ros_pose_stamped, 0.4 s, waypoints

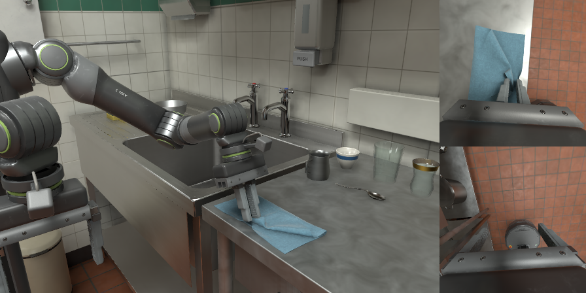R 593 94 992, 0 0 -100, 0 -100 0, 110. L 560 488 925, 36 0 -93, 0 -100 0, 14. Camera 1058 48 1307, -77 55 -32, 59 80 -3
right_pose: {position: {x: 0.5925, y: 0.0939, z: 0.9921}, orientation: {x: 1.000, y: 0.000, z: -0.001, w: 0.001}}
right_gripper: {position: 0.1100}
left_pose: {position: {x: 0.5602, y: 0.4879, z: 0.9252}, orientation: {x: 0.983, y: -0.002, z: 0.184, w: 0.001}}
left_gripper: {position: 0.0145}

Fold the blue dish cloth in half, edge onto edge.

right_pose: {position: {x: 0.5924, y: 0.0938, z: 0.9922}, orientation: {x: 1.000, y: 0.000, z: -0.001, w: 0.001}}
left_pose: {position: {x: 0.5601, y: 0.4880, z: 0.9276}, orientation: {x: 0.983, y: -0.002, z: 0.185, w: 0.001}}
left_gripper: {position: 0.0240}
